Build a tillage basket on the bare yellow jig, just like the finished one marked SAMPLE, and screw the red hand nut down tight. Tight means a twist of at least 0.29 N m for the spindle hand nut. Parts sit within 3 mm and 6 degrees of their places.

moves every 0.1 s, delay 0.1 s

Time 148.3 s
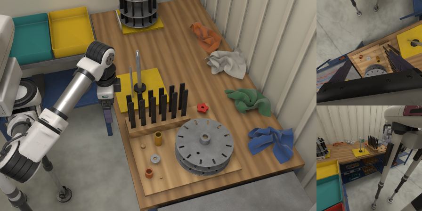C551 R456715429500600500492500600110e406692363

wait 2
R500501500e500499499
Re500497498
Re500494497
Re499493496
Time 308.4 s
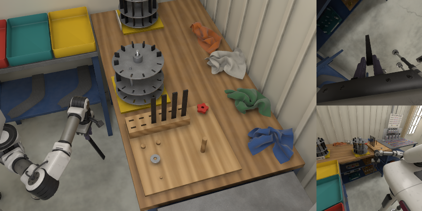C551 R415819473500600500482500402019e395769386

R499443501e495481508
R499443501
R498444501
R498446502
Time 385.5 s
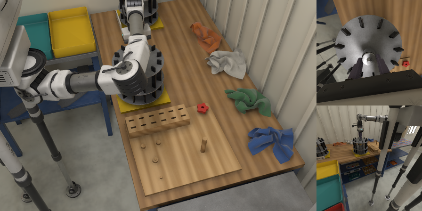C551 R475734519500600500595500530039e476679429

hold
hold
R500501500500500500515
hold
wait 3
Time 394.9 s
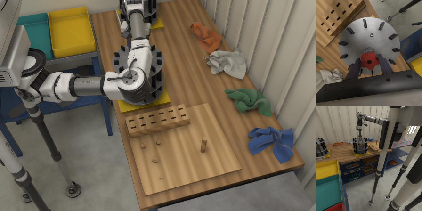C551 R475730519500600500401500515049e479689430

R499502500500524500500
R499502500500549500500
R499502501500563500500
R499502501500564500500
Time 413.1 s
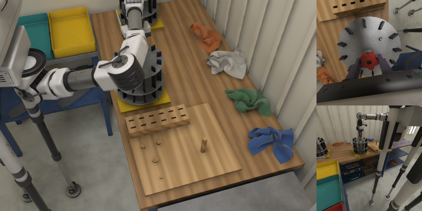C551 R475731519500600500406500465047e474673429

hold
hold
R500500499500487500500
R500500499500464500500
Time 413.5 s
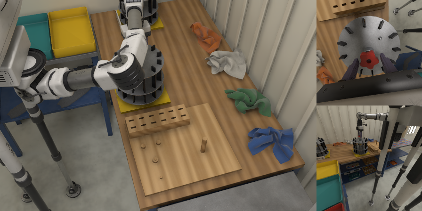C551 R475731519500600500407500464061e474673429

R500500500500446500500
R500501501500439500500
R500501501500438500500e507521503
R500501500499438500500
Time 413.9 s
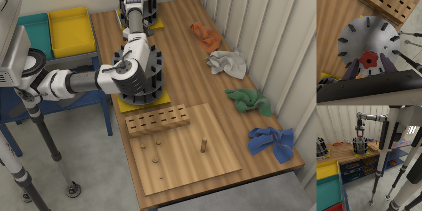C551 R475731519500600500456500410061e476678429

R500500500499438500500
R500500500500438500500
R500500500500438501500
R500501499500439500500e501504500
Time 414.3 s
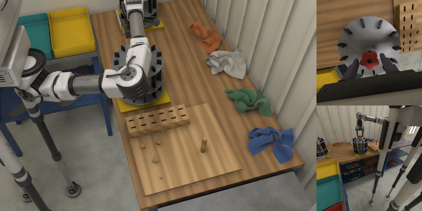C551 R475731519500600500540500409061e478685430

R500500500500439500500
R500500500500438500500e500499500
R500500500500438501500e499496500
R500500500500438500500
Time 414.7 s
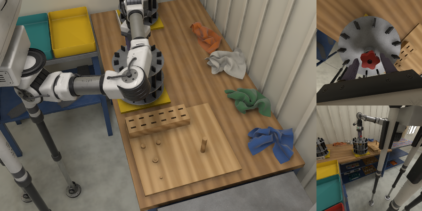C551 R475731519500600500592500461061e479687430

R500500500500438500500e501505501
R500500500500438500500e499497500
R500500500500439500500
R499500500500439500500e500500500
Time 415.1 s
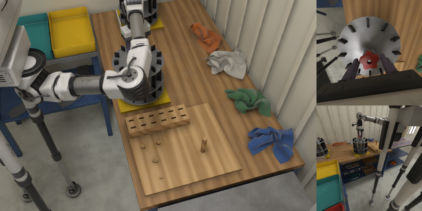C551 R475731519500600500589500546061e478687430

R500500500500438501500e500499501
R501500500499438500500
R500500500500438500500e501505501
R499500500500438500500e499497500
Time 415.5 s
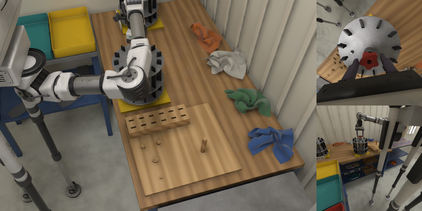C551 R475731519500600500512500599061e479687430

R500499500500438500500
R500500500500439500500e500500501
R500501500499439501500e499496500
R501500500499438500500
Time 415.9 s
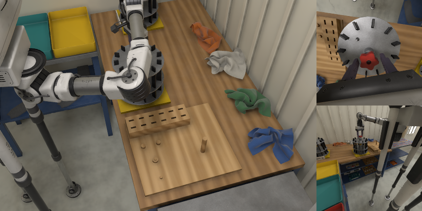C551 R475731519500600500432500573061e479688430

R500499500500451500500
R500500500500474500500
R500500500
hold
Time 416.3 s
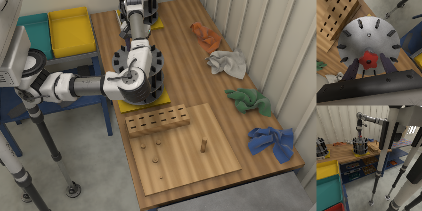C551 R475731519500600500403500526061e479689430

hold
R500500500500500500460
R500500500500500500460
R500500500500500500460
hold
R500500500500500500460
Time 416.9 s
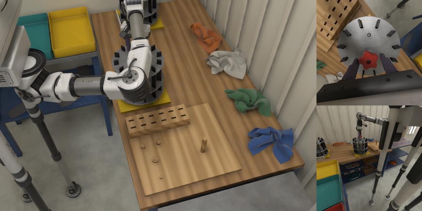C551 R475731519500600500403500526055e479688431

R499500500500500500490
R499500500500513500490
R499500500500536500490
R499500500500554500500
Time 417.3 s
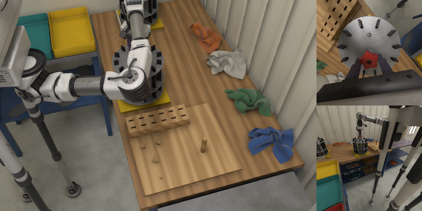C551 R475731519500600500405500532048e479688430

R499500500501562500500
R499500500501563500500
R499500500500562500500
R499500500500562500500
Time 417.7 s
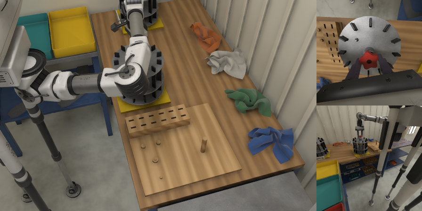C551 R475731519500600500457500590048e477682429

R499500500500563500500
R499500500500563500500e497490499
R499500500501562500500e498494499
R499499500501562500500e500500499
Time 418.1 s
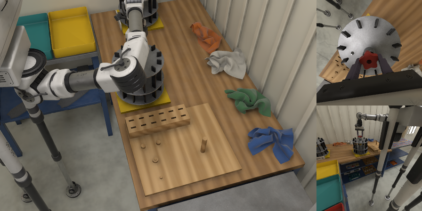C551 R475731519500600499541501591048e475676429

R499499500500562499500e500500500
R499499500500562499500e499498500
R499499500500562499500e500501500
R499499500500562499500
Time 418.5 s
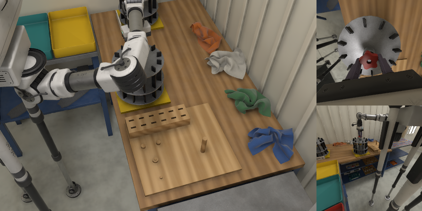C551 R475731519499600499596501527048e475675429

R499499500500562499500e500499500
R499499500500562499500e500499500
R499499500500562499500e501503500
R499499500500562499500e500500500
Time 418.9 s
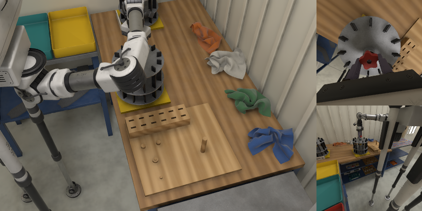C551 R475731519499600500588501453048e475676429

R499499500500562499500e499497501
R499499500500562500500e500500501
R499499500500562500500e499497501
R499499500500561500500e501502501
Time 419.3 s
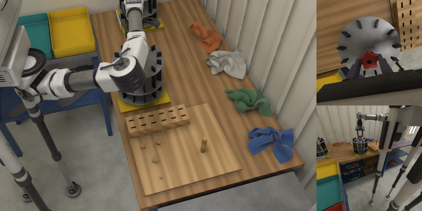C551 R475731519500600500510500401048e475675429

R499499500500561500500e499497501
R499499500500562500500
R499499500500562500500
R499498500500549500500
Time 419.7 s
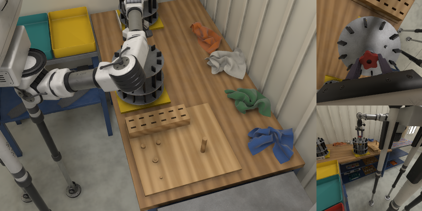C551 R475732519500600500431500428048e474673429

R499498500500526500500
hold
hold
hold
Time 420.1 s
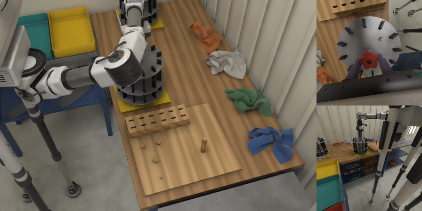C551 R475732519500600500406500465048e472668429

R499498500500500500514
hold
hold
hold
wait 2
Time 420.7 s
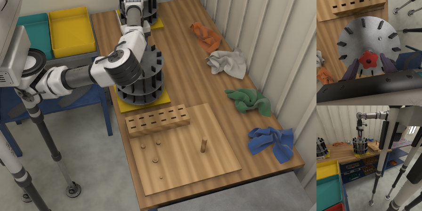C551 R475731519500600500406500465062e472668429

R501501500500486500500e504509499
R500501500500463500500
R500501500500445500500
R500501500500439500500
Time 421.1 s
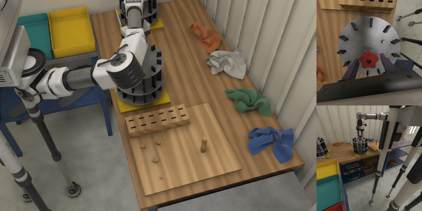C551 R475731519500600500416500445062e473671429

R500500500500438500500
R500500500500437500500e507521502
R500500500500437500500
R500501500500438500500
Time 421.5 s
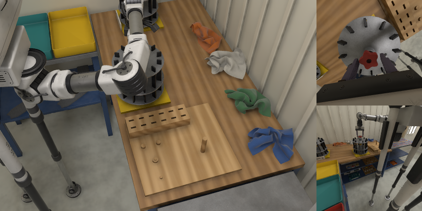C551 R475731519500600500488500401062e476679429

R500501500499438500500
R500500500499437500500e505518504
R500500500500437500500e503511502
R500500500500438501500e500500500
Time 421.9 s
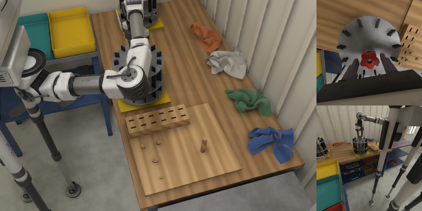C551 R475731519500600500577500436062e478686430

R500500500500438500500
R500500500500438500500e499497500
R500500500500437500500e500499500
R500500500500437500500
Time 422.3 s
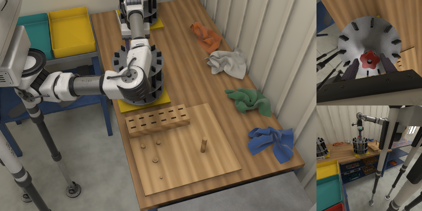C551 R475731519500600500598500518062e478687430

R499500500500438501500e501504501
R500500500500438501500e499497500
R501499500500438500500
R500500500500437500500e499496500
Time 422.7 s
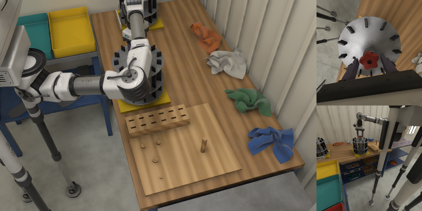C551 R475731519500600500549500587062e479687430

R500501500500450500500e498492500
R500500500500474500500
hold
hold
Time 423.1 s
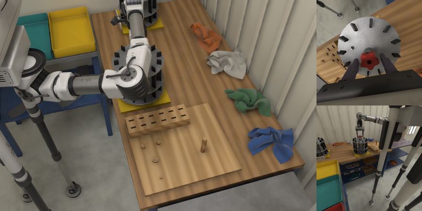C551 R475731519500600500495500600062e478686430

hold
R500500500500500500460
R500500500500500500460
R500500500500500500460
R500500500500500500460
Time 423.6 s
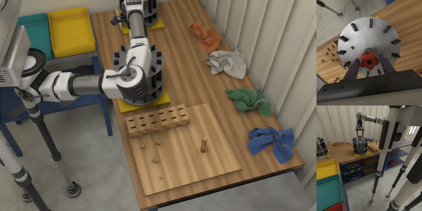C551 R475731519500600500495500600050e478686430

R500500500500500500490
R500500500500500500490
R500500500500512500490
R500500500500533500500
R500500500500550500500
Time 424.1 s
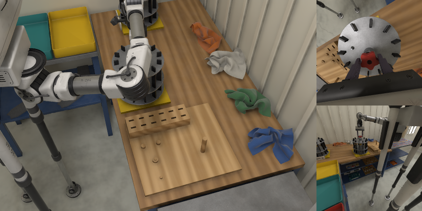C551 R475731519500600500500500600049e478685430

R500500500500556500500
R500500500500557500500
R500500499500557499500
R500500499500557499500
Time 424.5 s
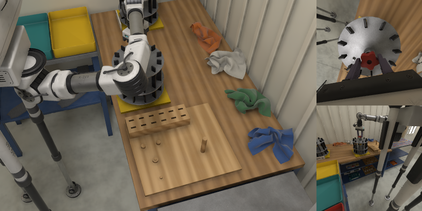C551 R475731519500600500567500574049e476679429

R500499499500557500500e497492500
R500499499500557500500e500500500
R499499499500557500500
R499499499500557500500e500500500
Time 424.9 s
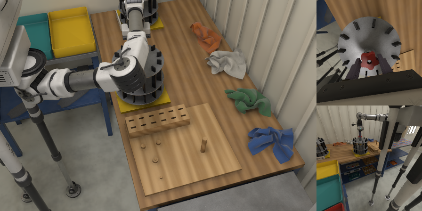C551 R475732519500600500599500513049e475676429

R499499499500557500500
R499499499499553500500e501503500
R498499499499546500500e502505501
R498499499500541500500
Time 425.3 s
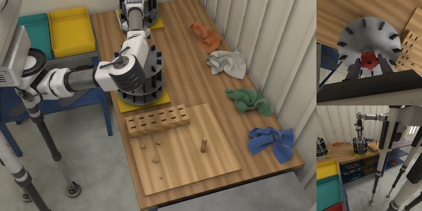C551 R475732519500600500573501431049e475675429

R498499499500540500500e498494500
R499499500500541500500e501503501
R500499500499541500500e502504501
R500499500499541500500
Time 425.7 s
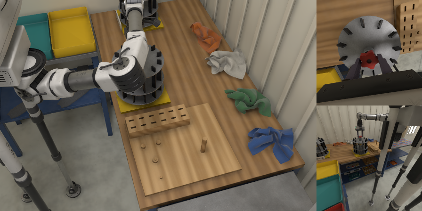C551 R475732519499600500524501403048e475675429

R500499500500541500500e499497501
R500499500500533499500e502506501
R500499500500519500500
R500500500500508500500
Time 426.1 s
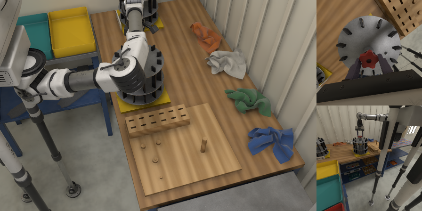C551 R475732519500600500474500403049e475676429

hold
hold
hold
R500500500500501500521
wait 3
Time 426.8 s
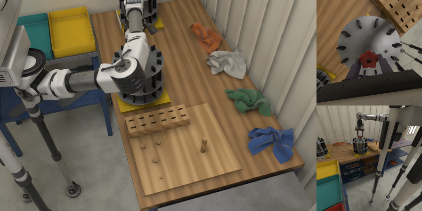C551 R475731519500600500469500405049e475677429

hold
hold
hold
hold
R500494500
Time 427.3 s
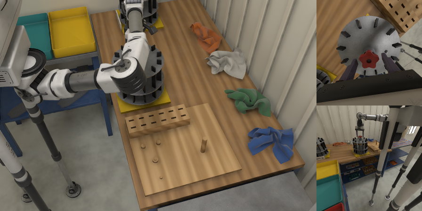C551 R475731519500600500468500405070e475677429

R500484500
R500472500
R500463500
R500458500
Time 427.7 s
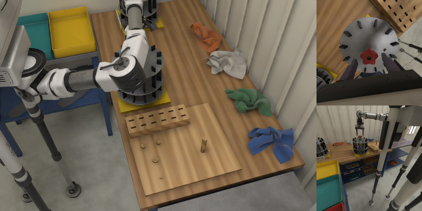C551 R475726519500600500468500405070e474674429

R500457500e494484504
R500462500
R500470500
R500481500
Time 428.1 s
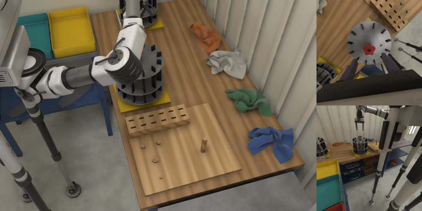C551 R475711519500600500468500405070e472667430

hold
hold
hold
R500500500
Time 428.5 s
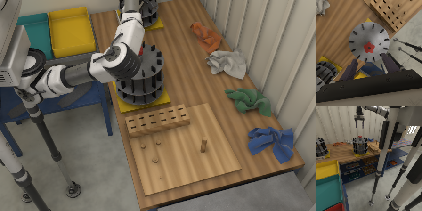C551 R475704519500600500468500405070e471665431

hold
hold
hold
hold
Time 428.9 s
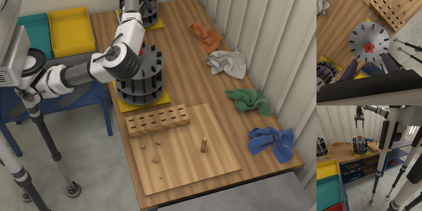C551 R475704519500600500468500405070e471665431

hold
hold
hold
hold
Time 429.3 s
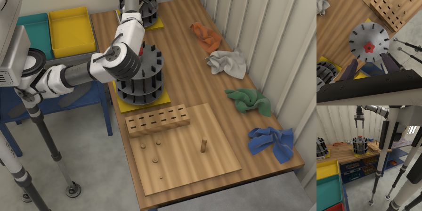C551 R475704519500600500468500405070e471665431

done
